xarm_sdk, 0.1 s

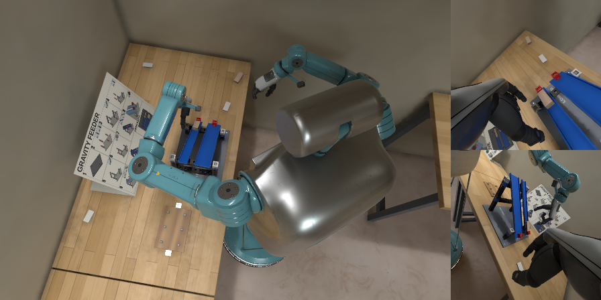R 411 -139 210, 0 0 -100, 25 97 0, 21, tips 15 22 125, 15 73 125, 6 43 74. L 484 177 171, -33 24 -91, -71 58 41, 47, tips 15 -5 125, 15 -89 126, 6 -44 75. Base. Camera -54 364 1282, 29 -22 -93, -50 -86 5
right.set_servo_cartesian([410.6, -139.2, 210.3, -180.0, 0.0, 165.4])
right.set_gripper_position(190)
right.move_thumb(15.4, 21.5, 124.5)
right.move_index(15.0, 72.7, 125.2)
right.move_middle(6.4, 43.2, 73.7)
left.set_servo_cartesian([483.8, 177.2, 171.1, 155.8, -0.9, -128.7])
left.set_gripper_position(415)
left.move_thumb(15.3, -4.6, 124.8)
left.move_index(15.0, -89.0, 125.8)
left.move_middle(6.1, -43.8, 74.6)
base.move(0.0, 0.0, 0.0)

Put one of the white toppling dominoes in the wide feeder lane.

right.set_servo_cartesian([410.5, -139.3, 210.2, -179.9, 0.0, 165.4])
right.set_gripper_position(193)
right.move_thumb(15.5, 21.6, 124.6)
right.move_index(15.1, 73.2, 125.4)
right.move_middle(6.4, 43.3, 73.9)
left.set_servo_cartesian([490.4, 216.4, 181.2, 162.4, -0.5, -128.3])
left.set_gripper_position(471)
left.move_thumb(15.2, -0.2, 124.8)
left.move_index(15.0, -93.5, 125.8)
left.move_middle(6.1, -43.8, 74.9)
base.move(-0.1, -0.1, 0.0)
